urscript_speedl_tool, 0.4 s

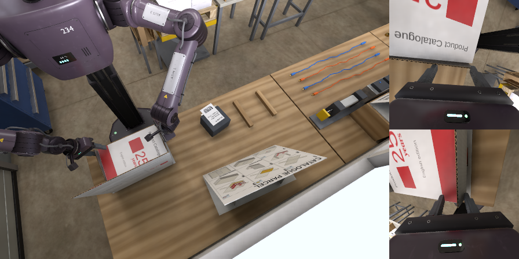R -451 829 257, 35 92 18, -82 40 -42, 48. L -159 816 349, -31 93 21, -51 -35 79, 80. Base. Camera 908, 0 91 41, 100 -1 0

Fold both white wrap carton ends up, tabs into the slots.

speedl(in_tool([-0.002, 0.000, 0.002, 0.01, 0.00, 0.00]), a=5) # right
rq_move(144) # right
speedl(in_tool([0.000, -0.001, 0.006, 0.00, 0.00, 0.00]), a=5) # left
rq_move(68) # left
set_base([0.000, 0.000, 0.000])
